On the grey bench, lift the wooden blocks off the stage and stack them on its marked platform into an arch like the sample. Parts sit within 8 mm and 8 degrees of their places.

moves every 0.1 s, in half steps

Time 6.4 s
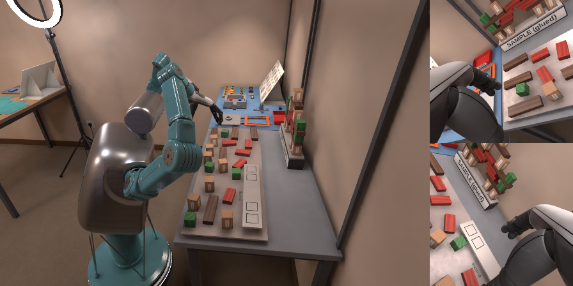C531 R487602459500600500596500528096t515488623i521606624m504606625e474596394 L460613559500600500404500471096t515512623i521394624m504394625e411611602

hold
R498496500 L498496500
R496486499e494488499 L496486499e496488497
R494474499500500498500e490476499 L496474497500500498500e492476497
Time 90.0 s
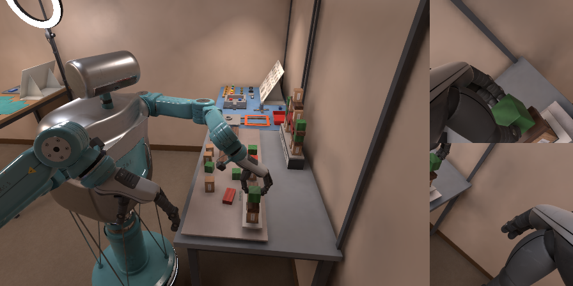C531 R462599339500600500600500491096t515488623i521606624m504606625e380590321 L530640405500600500401500512035t515477624i521427625m504427625e486598479

hold
hold
L500504498
L498508498
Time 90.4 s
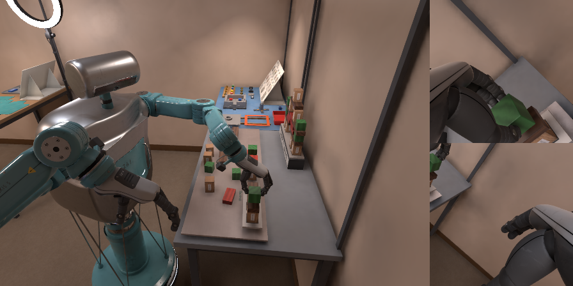C531 R462599339500600500600500491096t515488623i521606624m504606625e380590321 L530640405500600500401500512035t515477624i521427625m504427625e487598479

L498514500502500500500
L498518500
L500520500
L500520500
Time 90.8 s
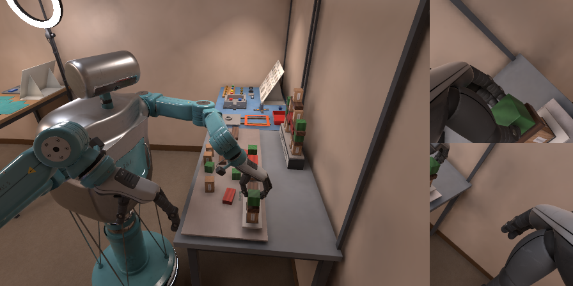C531 R462599339500600500600500491096t515488623i521606624m504606625e380590321 L530644405500600501401500512035t515477624i521427625m504427625e486600479

L500514500
L500508500
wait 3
Lt500493499i500505499m500503499
L500500500t500499500i500500501m500500501
Lt500501500i500499500m500499500
L500498500t500501500i500498500m500498500
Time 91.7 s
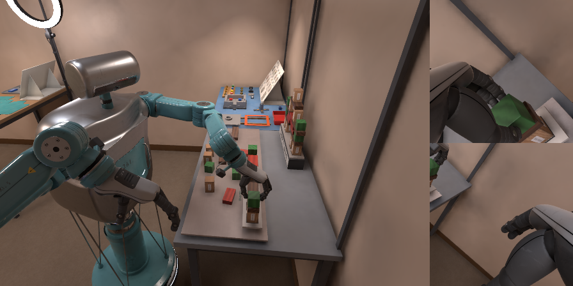C531 R462599339500600500600500491096t515488623i521606624m504606625e380590321 L530645405500600501401500512037t515478624i521426626m504426626e486601479

L500496500t500502500i500498500m500498500
L500492500t500503500i500497500m500497500
L500478502t500508500i500493500m500494500
L501462506i500495500
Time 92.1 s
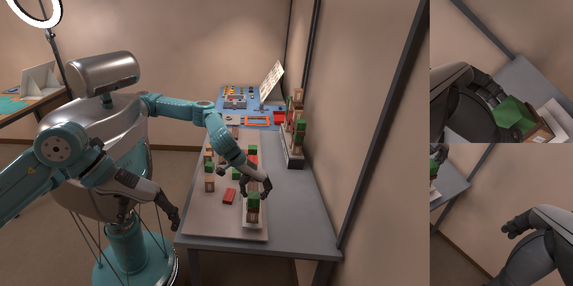C531 R462599339500600500600500491096t515488623i521606624m504606625e380590321 L530643405500600501401500512045t515482624i522422625m504422626e486600479

L502438525500492500500
L503422549500484500500e511456532
L502428577500474500500e518458553
L503450600500466500500e520470568
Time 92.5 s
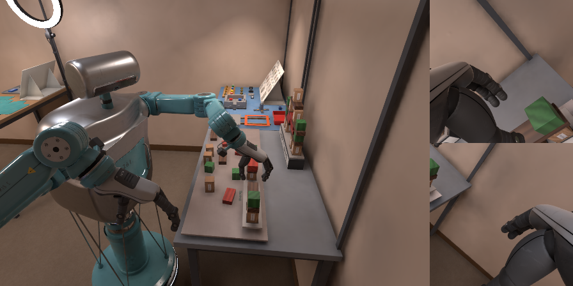C531 R462599339500600500600500491096t515488623i521606624m504606625e380590321 L530629415500600500400500501053t515487624i522419626m504419626e489593486

L506476610502464500500
L505490614502462500500
L505506616500462502500i500499500e512486583
L505514614500462502500e505470586
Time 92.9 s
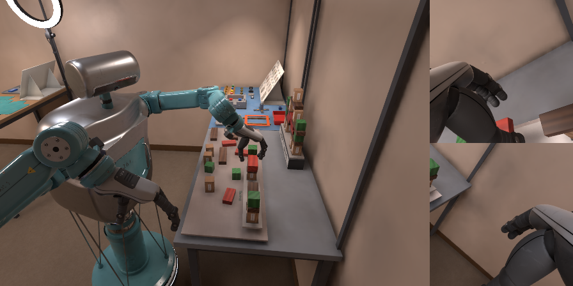C531 R462599339500600500600500491096t515488623i521606624m504606625e380590321 L531626435501600500402501478053t515487624i522419626m504419626e492590503

L505520614502462500500e498464583
L505524614502462502500e493466576
L505528614502462502500e486468577
L503532614500462502500e487486573
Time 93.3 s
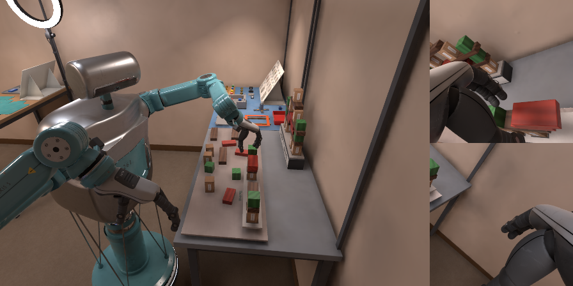C531 R462599339500600500600500491096t515488623i521606624m504606625e380590321 L532631462500600500414500449054t515488624i522419626m504419626e491583520

L504536610500462500500e488502569
L506540610502464500500e488516565
L506540608502464500500e486524565
L504542608500464502500e482524566
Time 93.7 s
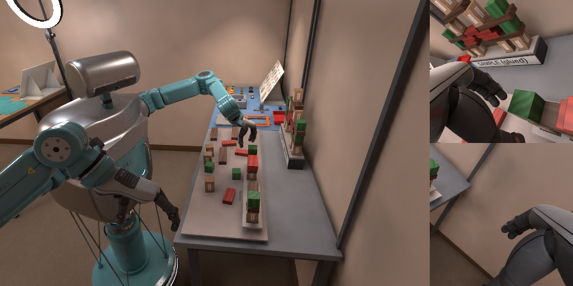C531 R462599339500600500600500491096t515488623i521606624m504606625e380590321 L533639486500600500430500428054t515488624i522419626m504419626e488586535

L504544608500464500500
L504548608502464500500
L504552606502464500500
L505552602500466500500
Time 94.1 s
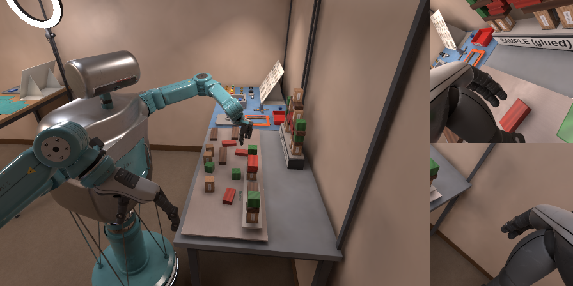C531 R462599339500600500600500491096t515488623i521606624m504606625e380590321 L534649508500600500452500412054t515488624i522419626m504419626e483592548

L503550589500470500500
L501544573500476500500e484516528
L501536547500484500500
L502526527500492500500
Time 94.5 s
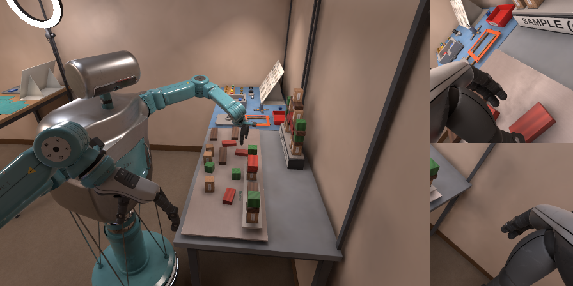C531 R462599339500600500600500491096t515488623i521606624m504606625e380590321 L534658524500600499468499405054t515488624i522419626m504419626e480596555

L500514512
hold
hold
hold
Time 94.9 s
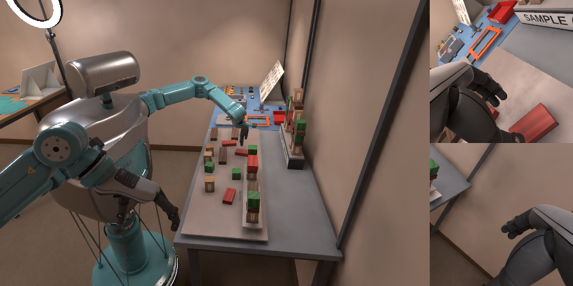C531 R462599339500600500600500491096t515488623i521606624m504606625e380590321 L534660526500600500469499405054t515488624i522419626m504419626e479597555

L502510498502498498500
L502522498
L500542500
L500556500
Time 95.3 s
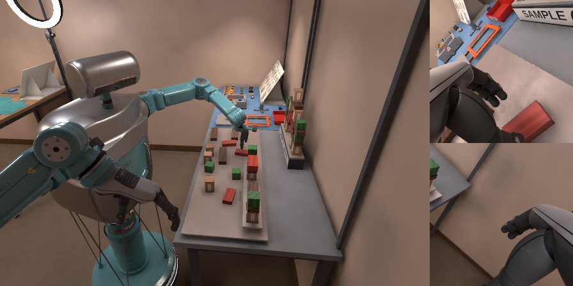C531 R462599339500600500600500491096t515488623i521606624m504606625e380590321 L534666526500600501470501405054t515488624i522419626m504419626e480599554

L500560500
L500554498
L500540500e505510493
L500524500
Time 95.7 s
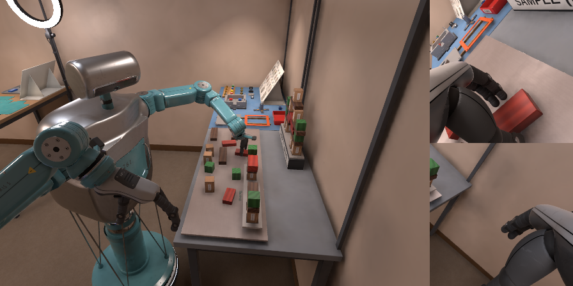C531 R462599339500600500600500491096t515488623i521606624m504606625e380590321 L534676525500600501470501405054t515488624i522419626m504419626e481603552

L500510500
hold
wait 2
Lt500494500i500506500m500506500
Lt500488500i500511500m500512500
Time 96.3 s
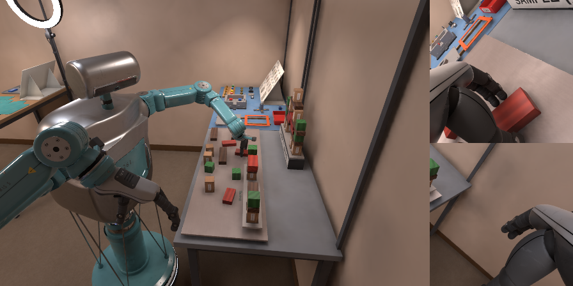C531 R462599339500600500600500491096t515488623i521606624m504606625e380590321 L534677525500600501470501405052t515487624i522420626m504420626e482603552

Lt500488500i500512500m500512500
Lt500498500i499502500m500501500
Lt501494499i499503499m500501499
Lt501487497i499506498m500503498
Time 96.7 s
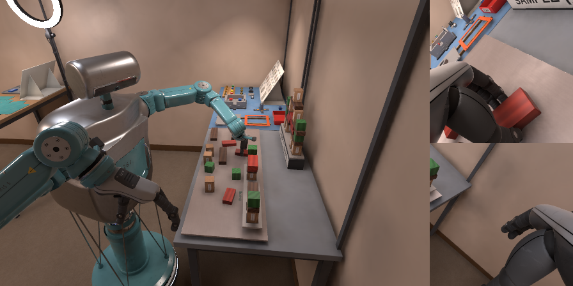C531 R462599339500600500600500491096t515488623i521606624m504606625e380590321 L534677525500600501470501405038t515480625i521427626m504427626e482603552

Lt501485497i500509498m500505498
Lt501484497i500510498m500507498
L500492500i500511498
L500476500
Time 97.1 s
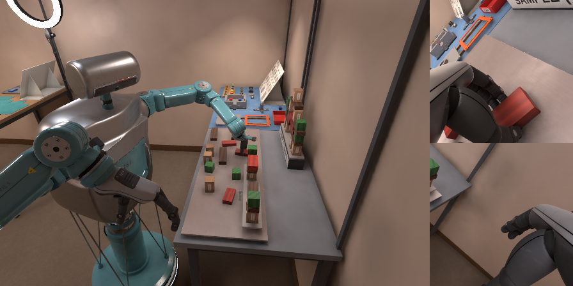C531 R462599339500600500600500491096t515488623i521606624m504606625e380590321 L534677525500600501470501405035t515478624i521428625m504428625e482603552

L497448495498502500500i500510498
L492418489498506502500
L484400473500512502500
L477398454500520500500e496456501
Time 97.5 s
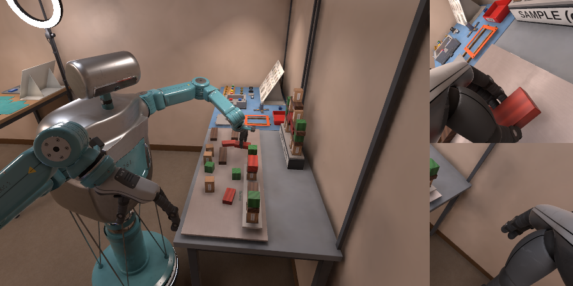C531 R462599339500600500600500491096t515488623i521606624m504606625e380590321 L532661523500600500466500406035t515478624i521428625m504428625e480598555

L471408437500526500500e501456492
L469420425500530500500e507460483
L470434417500534502500e512460472
L471446411500538502500e514450462
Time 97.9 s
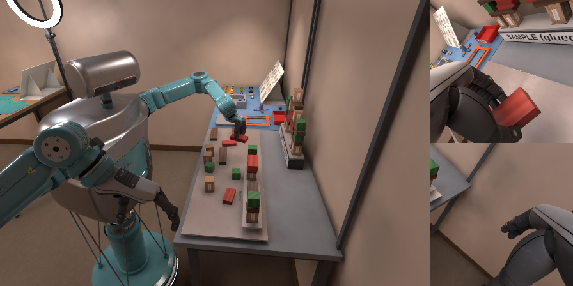C531 R462599339500600500600500491096t515488623i521606624m504606625e380590321 L526644508500600499446500416035t515478624i521428625m504428625e481589551

L476454407502540500500e515444454
L478460404500540500500e514452448
L484468403500540502500t500485496e517466444
L491476400500542502500e516476446
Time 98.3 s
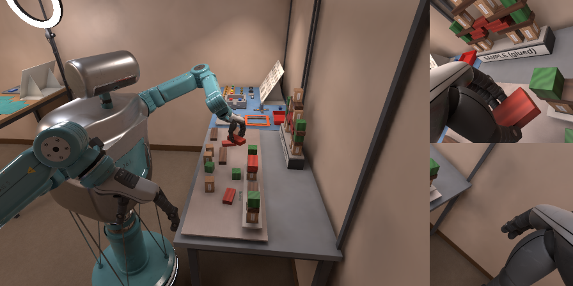C531 R462599339500600500600500491096t515488623i521606624m504606625e380590321 L522636487500600500424500435035t515478624i521428625m504428625e484579541

L497480398498542500500
L499484399498540500500
L505490398500540500500
L512496397500542500500
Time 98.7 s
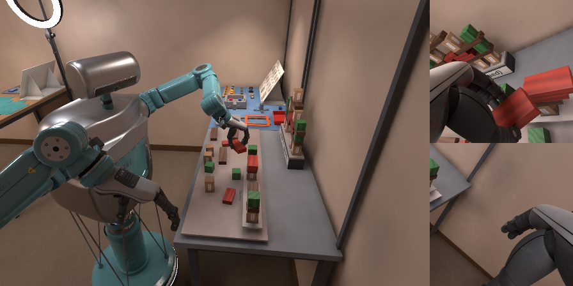C531 R462599339500600500600500491096t515488623i521606624m504606625e380590321 L521632469500600500410500457035t515478624i521429625m504428625e488576528

L518502397498542500500
L523506398498540500500
L527514399498540500500
L533522402498540500500
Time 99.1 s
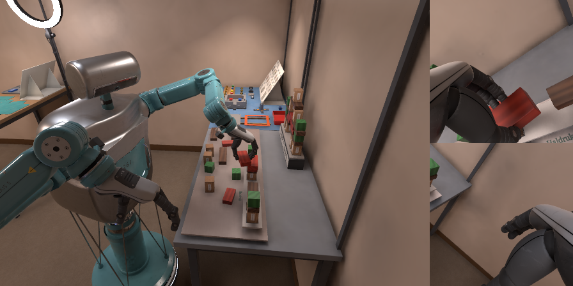C531 R462599339500600500600500491096t515488623i521606624m504606625e380590321 L526633444499600501401500489035t515478624i521429625m504428625e490579514

L534532412498534500500
L529540430498528498500
L521540453498520498500
L514534476
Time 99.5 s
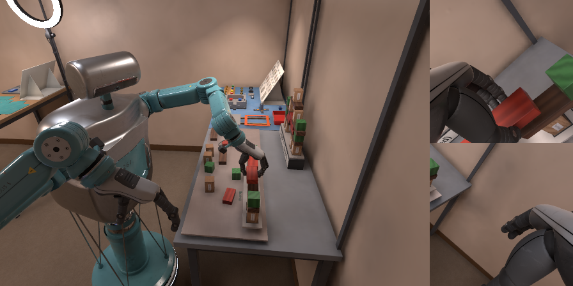C531 R462599339500600500600500491096t515488623i521606624m504606625e380590321 L532641429500600501401500511035t515478624i521429625m504428625e492586503

L507524491498502500500e501510492
Le500502498
hold
hold
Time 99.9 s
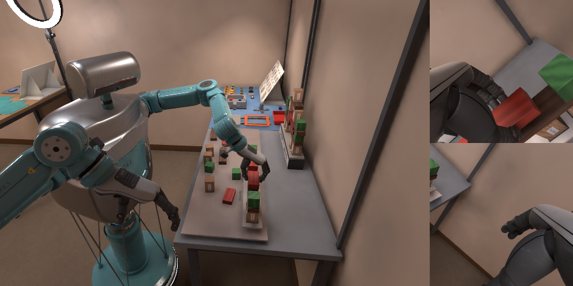C531 R462599339500600500600500491096t515488623i521606624m504606625e380590321 L533644427500600500401500512035t515478624i521429625m504428625e492587502

hold
L500506500498502500500
L500512500
L500520500498500498500
L500526500
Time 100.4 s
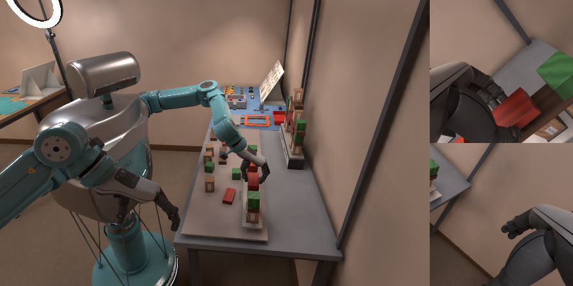C531 R462599339500600500600500491096t515488623i521606624m504606625e380590321 L533646427500600499401501512035t515478624i521429625m504428625e492588502

L500522500
L500514500
hold
L500502500
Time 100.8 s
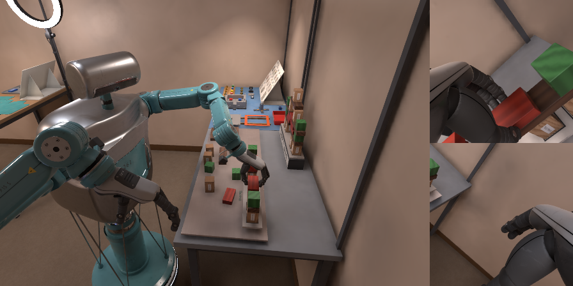C531 R462599339500600500600500491096t515488623i521606624m504606625e380590321 L533649427501600499401501512035t515478624i521429625m504428625e492590502

hold
hold
R506506515t500505501i500495501m500494500 L500500500t500492499i500505499m500503500
R515514533500502500500t500511501i500489501m500489500 Lt501500500i500501500m500501500
R531526561500504500500t500511501i500488501m500488500 L500498500t500501500i500499500m500499500
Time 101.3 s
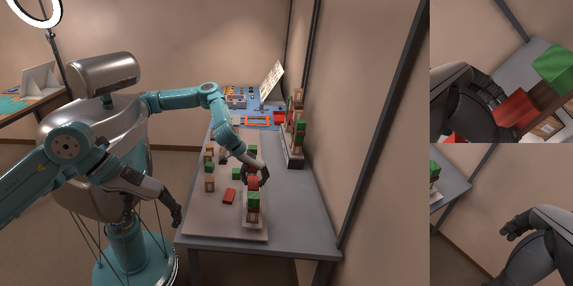C531 R464601343500600500599500490087t515496624i521597626m504598625e381590321 L533649427501600499401501512037t515480624i521428625m504428625e492590502

R544536585500504500500t500512500i500488500m500488500 Lt500501500i500498500m500498500
R551544603500506500500t500512500i500489500m500488500e564478506 L500496500t500501500i500497500m500497500
R552550611500506500500t500512500i500489500m500488500 L500492500t500502500i500497500m500497500
R552550613500506500500t500503500i500499500m500497500 L499480504t500507500i500493500m500493500
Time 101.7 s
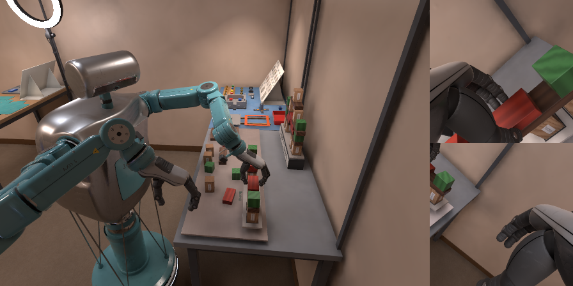C531 R474611365500600499599500486059t515510624i521583626m504584625e395586322 L532648427501600499401501512042t515482624i521425625m504424625e492589502

R554552613502506500500t500508500i500496500m500498500 L498466512500502500500
R554552611502506498500t500501500i500498500m500498500e605482542 L494444538500504500500
R552554611500506498500t500504500i500496500m500495500 L486432569500508500500
R552554611500506498500t500503500i500496500m500495500 L481438598500512500500e488460609
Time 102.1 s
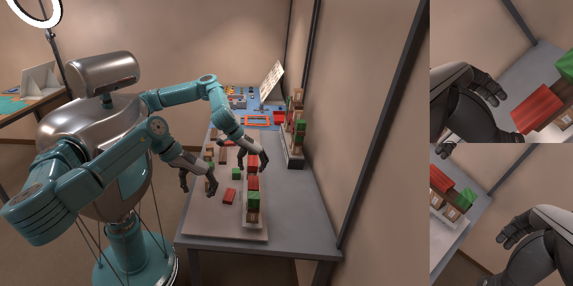C531 R484620386500600500598500482054t515512624i521582626m504582625e418582331 L531638435501600498401502515053t515487624i522419625m504419626e492584512

R554558611500506500500t500510499i500494499m500497499 L476456616502514502500
R554558609500506498500t500501500i500498500m500498500e603508582 L475472626502514502500
R552558609500506498500t500505500i500495500m500497500e592512587 L475478628502516502500
R549562606502506498500t500497500i500501500m500500501e583520593 L472486629502516502500
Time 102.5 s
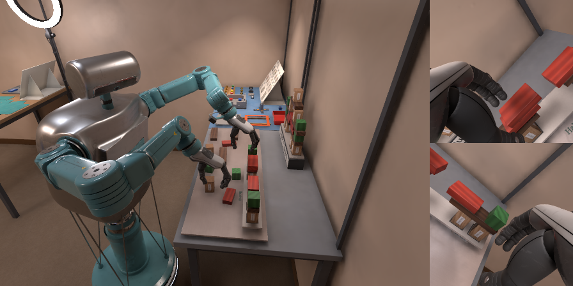C531 R497634412500600499597500477043t515518624i521576625m504577625e440584348 L525630464501600499404501527053t515487624i522419625m504419626e485581539

R549566604502506500500 L472494629502516502500
R550570601500506500500m500501500 L474500630502514500500
R546576596500504498500 L474502630502514500500
R539574579500504498500 L474504630502516502500
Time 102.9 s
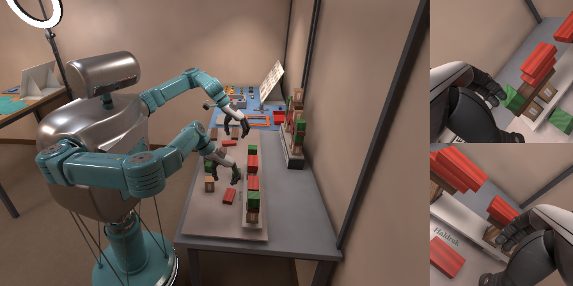C531 R506648431499600500596500473047t515516624i521578625m504578625e454592369 L520630487501600499407501536053t515487624i521419625m504419626e470588565

R530568559e524538568 L473506625502516502500
R519552533500502498500e514526545 L477506610502514500500
R510536514 L480508592502510500500
R504520501 L488506563502506502500
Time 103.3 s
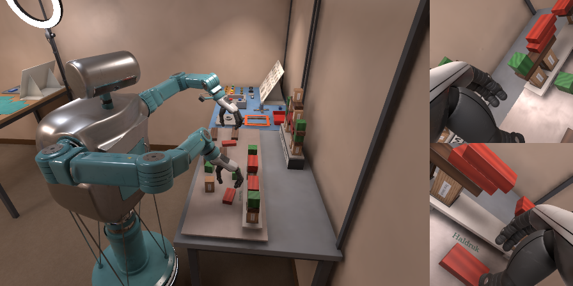C531 R510660440500600499596500472047t515516624i521578625m504578625e458598380 L515631513501600500411501546053t515487624i521419625m504419626e450597579

L494504540502504502500
R500500498 L497502518
hold
L500500500500500500500
hold
R500500500
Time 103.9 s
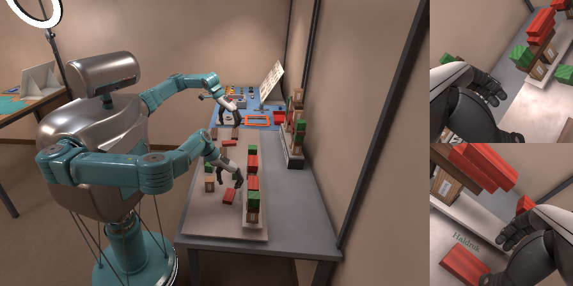C531 R510660439500600500596500472047t515516624i521578625m504578625e458599379 L514631516500600500412500547053t515487624i521419625m504419626e446599581

R500508500
R500522500
R500542500
R500558500
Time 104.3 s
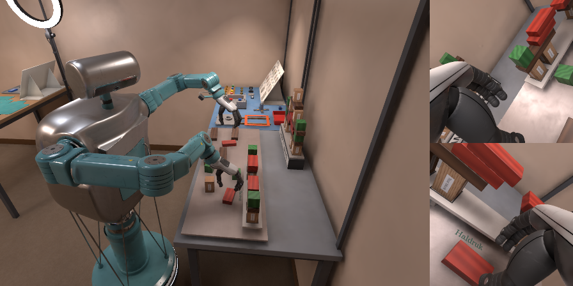C531 R510665439500600500596500472048t515516624i521578625m504578625e458602380 L514631516500600500412500547053t515487624i521419625m504419626e446599581

R500562500
R500554500e499526506
R500540500e499516506
R500524500500502500500
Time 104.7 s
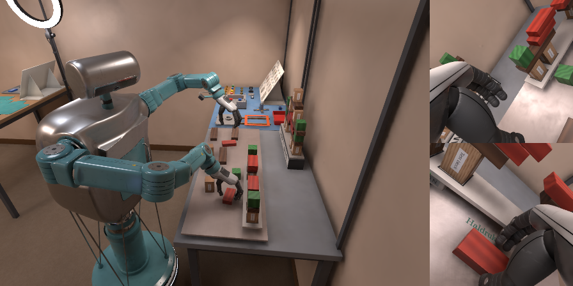C531 R510676439500600499596500472048t515516624i521578625m504578625e458608381 L514631516500600500412500547053t515487624i521419625m504419626e446599581

R500512500
hold
hold
hold
Rt500506500i500495500m500494500
